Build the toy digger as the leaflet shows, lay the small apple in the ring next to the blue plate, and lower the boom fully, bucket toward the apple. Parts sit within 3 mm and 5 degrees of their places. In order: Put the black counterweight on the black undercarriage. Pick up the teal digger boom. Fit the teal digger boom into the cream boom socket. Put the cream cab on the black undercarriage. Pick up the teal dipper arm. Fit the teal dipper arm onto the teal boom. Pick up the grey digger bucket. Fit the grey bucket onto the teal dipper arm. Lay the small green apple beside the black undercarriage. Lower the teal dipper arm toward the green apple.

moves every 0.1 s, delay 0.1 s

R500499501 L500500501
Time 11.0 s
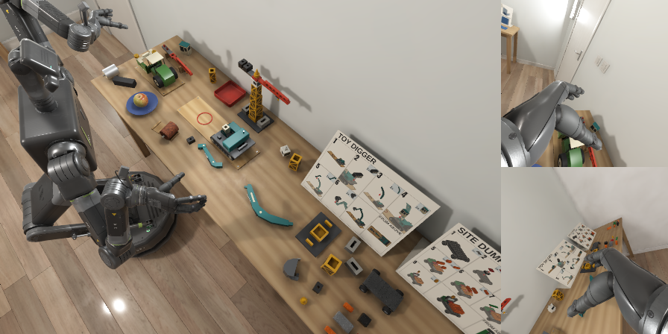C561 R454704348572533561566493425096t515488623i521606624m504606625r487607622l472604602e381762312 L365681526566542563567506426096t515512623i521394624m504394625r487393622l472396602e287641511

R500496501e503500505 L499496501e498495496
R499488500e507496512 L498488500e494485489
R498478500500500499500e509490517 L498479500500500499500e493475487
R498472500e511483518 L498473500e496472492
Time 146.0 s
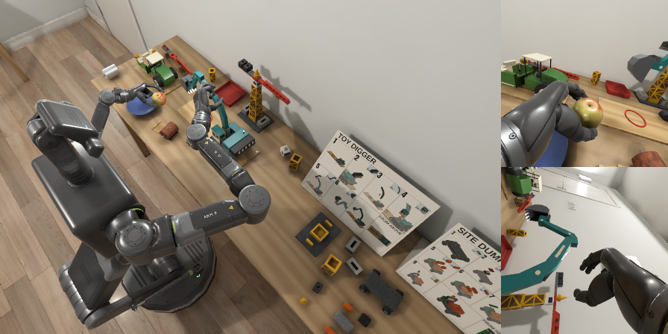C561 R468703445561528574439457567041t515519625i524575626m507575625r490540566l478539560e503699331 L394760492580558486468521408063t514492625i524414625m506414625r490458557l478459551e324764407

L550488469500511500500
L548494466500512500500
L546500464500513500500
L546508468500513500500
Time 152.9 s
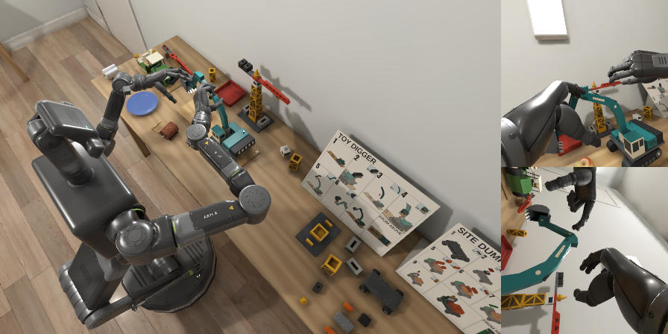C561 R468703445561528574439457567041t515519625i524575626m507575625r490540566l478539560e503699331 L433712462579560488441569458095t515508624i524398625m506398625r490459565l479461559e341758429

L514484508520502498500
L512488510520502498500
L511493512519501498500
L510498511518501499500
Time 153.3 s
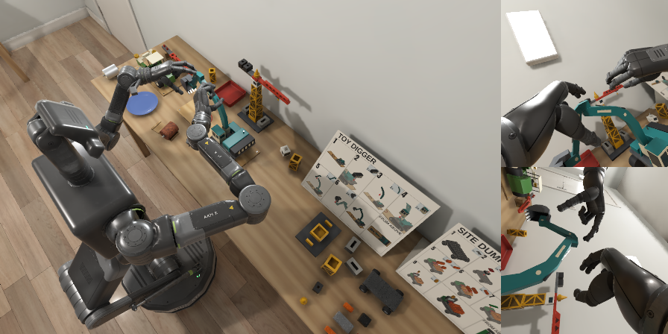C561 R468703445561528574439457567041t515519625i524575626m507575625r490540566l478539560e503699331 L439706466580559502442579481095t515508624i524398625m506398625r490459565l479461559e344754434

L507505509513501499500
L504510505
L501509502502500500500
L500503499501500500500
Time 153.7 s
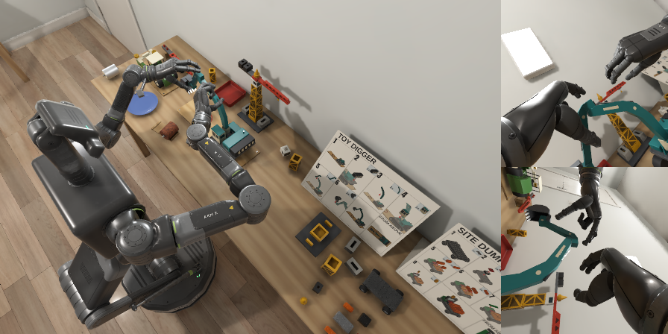C561 R468703445561528574439457567041t515519625i524575626m507575625r490540566l478539560e503699331 L441709471581558510443582493095t515508624i524398625m506398625r490459565l479461559e344755434

hold
hold
hold
L499505499
L498510500
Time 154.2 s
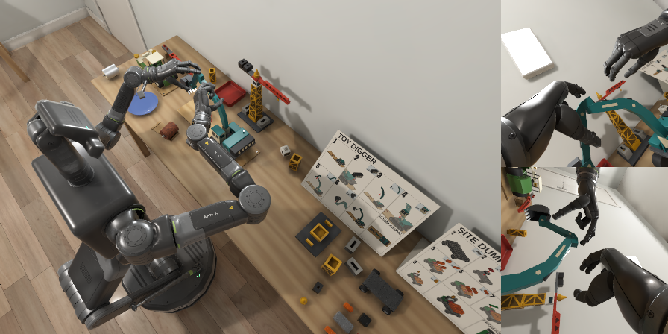C561 R468703445561528574439457567041t515519625i524575626m507575625r490540566l478539560e503699331 L441709471581558510443582494095t515508624i524398625m506398625r490459565l479461559e343755433

L495512504499500499500
L492510508498500497500
L489512512496500497500e497507490
L487514514496500497500
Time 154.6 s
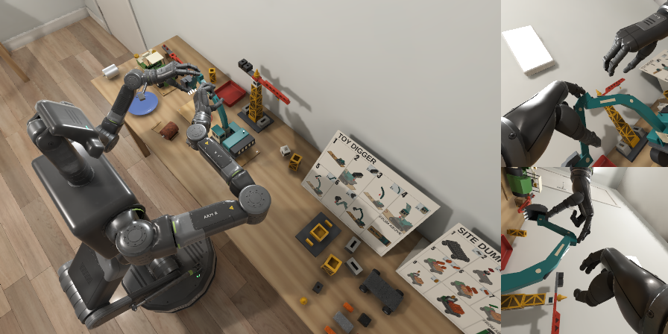C561 R468703445561528574439457567041t515519625i524575626m507575625r490540566l478539560e503699331 L439714473583556509445583492096t515508624i524397625m506397625r490459565l479461559e341757429

L485517515496500497500i499501501m500501500
L485520516495500496500
L485522516495500495500
L486523515495500495500
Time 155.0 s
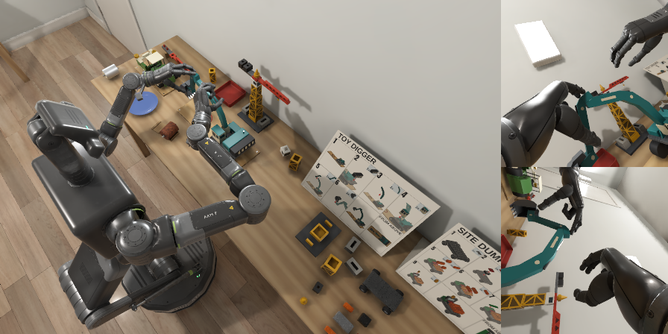C561 R468703445561528574439457567041t515519625i524575626m507575625r490540566l478539560e503699331 L433722480585552505449585486096t515508624i524396625m506397625r490459565l479461559e340760425

L486524514495500496500i500502501
L488524513496500497500
L489523511496500496500i500503501
L490523509496500496500
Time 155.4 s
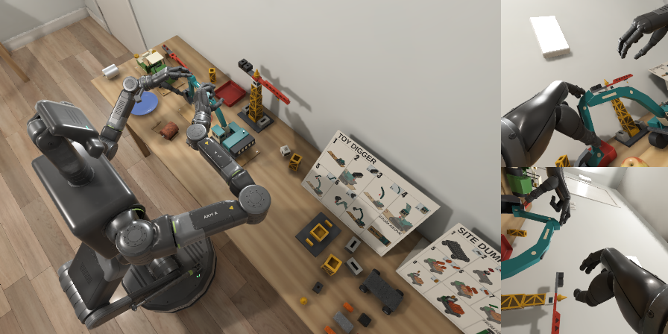C561 R468703445561528574439457567041t515519625i524575626m507575625r490540566l478539560e503699331 L428732486589546502455587481095t515508624i524398625m506398625r490459565l479461559e342763421

L493520507496500497500
L494516506497500498500
L497509503
hold
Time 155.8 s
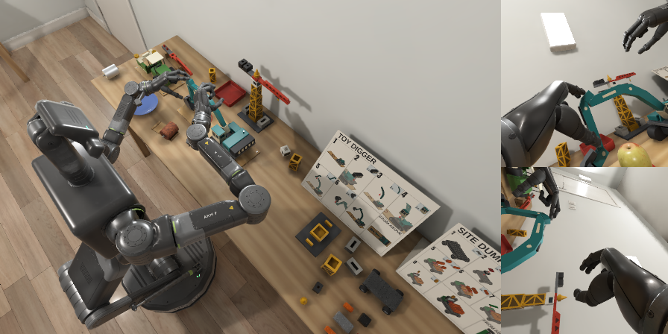C561 R468703445561528574439457567041t515519625i524575626m507575625r490540566l478539560e503699331 L425739489591542500459588476096t515508624i524397625m506398625r490459565l479461559e343764419

hold
Li499504501
Li499505501
L496494498
L489483497
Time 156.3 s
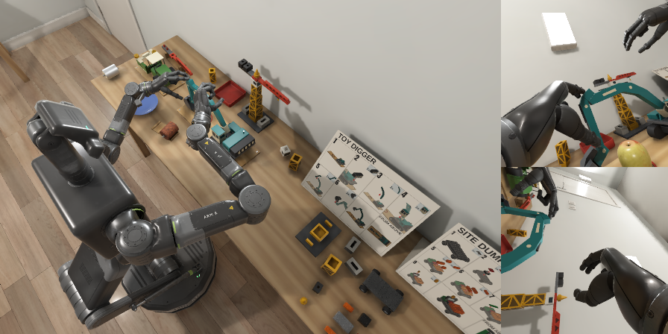C561 R468703445561528574439457567041t515519625i524575626m507575625r490540566l478539560e503699331 L425740489591542500459588476096t515508624i524396625m506398625r490459565l479461559e343764419

L480476490i500504501
L472476478i500499500
L468481468i501498500
L467483463i501497500
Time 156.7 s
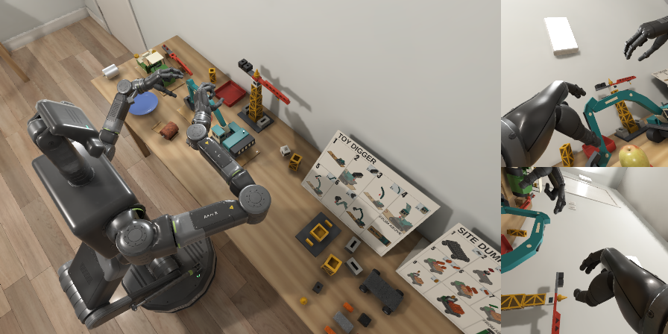C561 R468703445561528574439457567041t515519625i524575626m507575625r490540566l478539560e503699331 L416732484590543500459588476094t515508624i523400626m506398625r490459565l479461559e334764414

L469485464
L473488468
L477490473
L481491478
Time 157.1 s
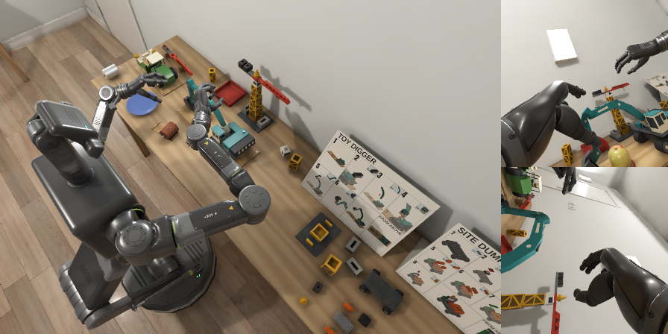C561 R468703445561528574439457567041t515519625i524575626m507575625r490540566l478539560e503699331 L403727471590543501459588476094t515508624i524399626m506398625r490459565l479461559e325765404

L487493485
L494496492
hold
hold
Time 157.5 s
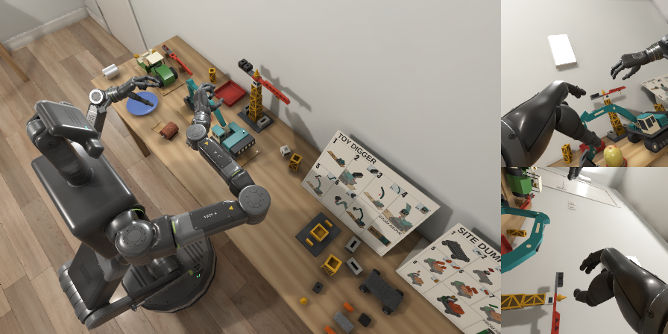C561 R468703445561528574439457567041t515519625i524575626m507575625r490540566l478539560e503699331 L399725466591542500459588476094t515508624i524400626m506398625r490459565l479461559e323765400

hold
hold
hold
R503500491500506500500t500494500i500505500m500505500
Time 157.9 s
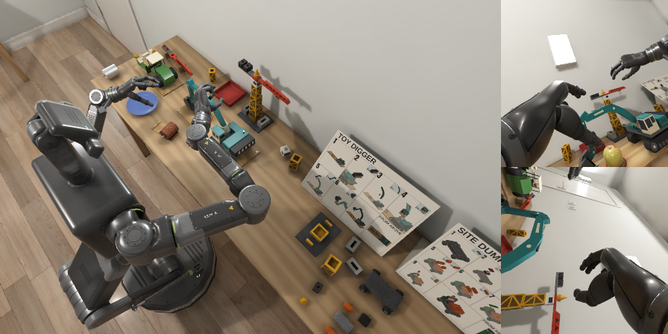C561 R468703445561528574439457567041t515519625i524575626m507575625r490540566l478539560e503699331 L399725466591542500459588476094t515508624i524400626m506398625r490459565l479461559e323765400

R506502482500512500500t500489500i500511500m500510500
R509504471500513500500t500484500i500516500m500515500
R513505464500512500500t500482500i500517500m500517500e506504484
R517505457500511500500e508503475
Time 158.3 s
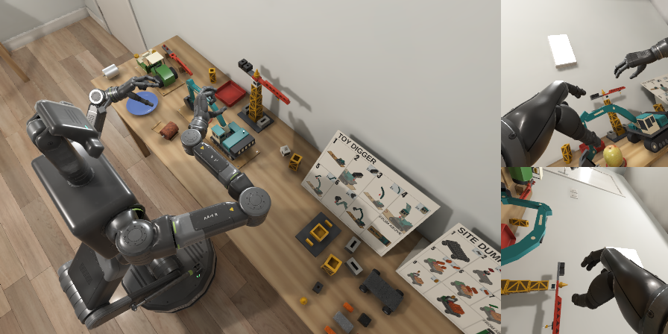C561 R472705434572528563450457575071t515504625i524590626m507590625r490540566l478539560e504701327 L399725466591542500459588476094t515508624i524400626m506398625r490459565l479461559e323765400

R518505454500510500500e509504469
R518506452500509500500i500502500e509505465
R518508451500508500500e508505462
R518507455500508500500e505505464
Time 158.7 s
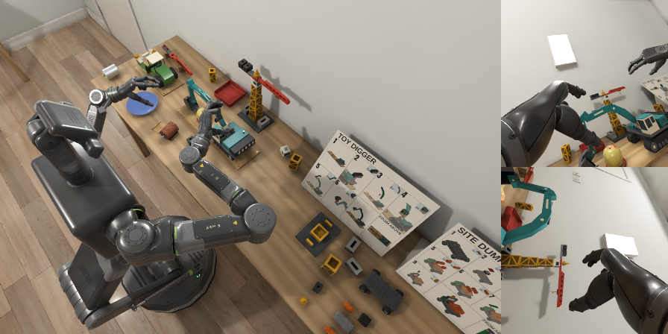C561 R479708415579528554460457581085t515497625i524597626m507596625r490540566l478539560e507703313 L399725466591542500459588476094t515508624i524400626m506398625r490459565l479461559e323765400

R517505459500509500500e503504468
R514505464500509500500e501504475
R512504469500510500500e500504483
R509504476499511500500
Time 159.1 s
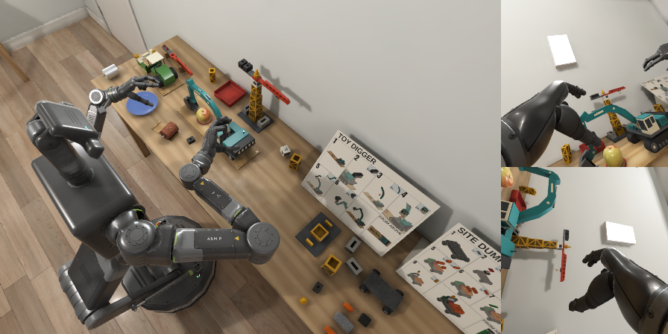C561 R485710399585528544470457585085t515497625i524597626m507596625r490540566l478539560e508705302 L399725466591542500459588476094t515508624i524400626m506398625r490459565l479461559e323765400

R507502483499512500500
R504502491500509500500
hold
hold
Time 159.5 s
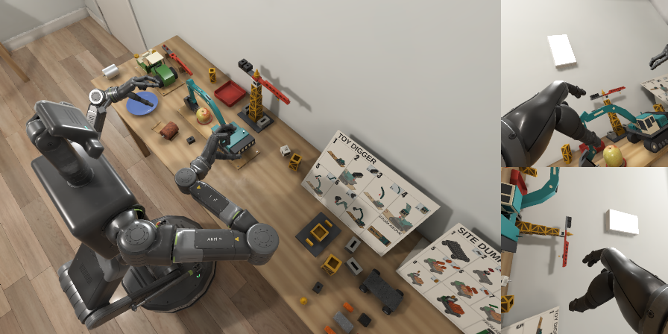C561 R487711394590528534480457588085t515497625i524597626m507596625r490540566l478539560e507707304 L399725466591542500459588476094t515508624i524400626m506398625r490459565l479461559e323765400

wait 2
R500499500
hold
R500499501
hold
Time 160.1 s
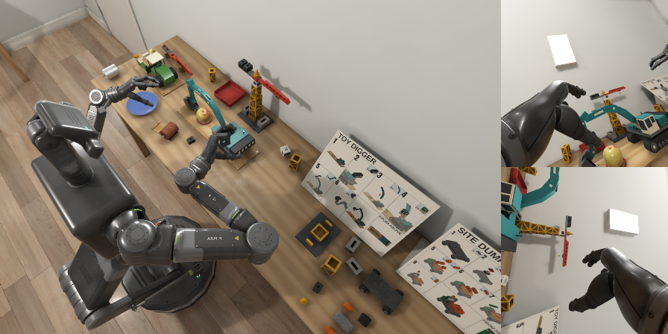C561 R487711395590528534481457588085t515497625i524597626m507596625r490540566l478539560e507707304 L399725466591542500459588476094t515508624i524400626m506398625r490459565l479461559e323765400

hold
hold
hold
hold
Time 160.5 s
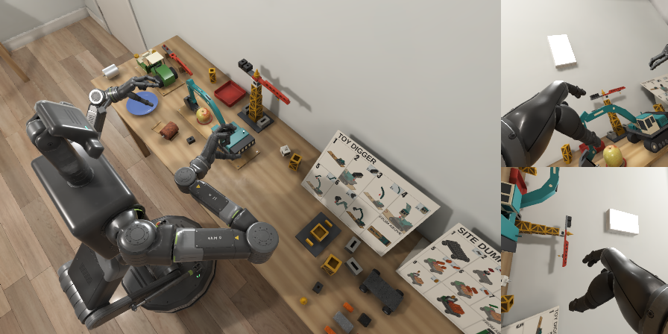C561 R487711395590528534481457588085t515497625i524597626m507596625r490540566l478539560e507707305 L399725466591542500459588476094t515508624i524400626m506398625r490459565l479461559e323765400

hold
hold
hold
hold
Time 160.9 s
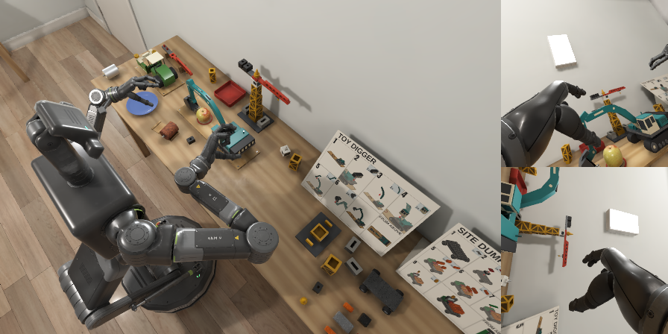C561 R487711395590528534481457588085t515497625i524597626m507596625r490540566l478539560e507707305 L399725466591542500459588476094t515508624i524400626m506398625r490459565l479461559e323765400

done
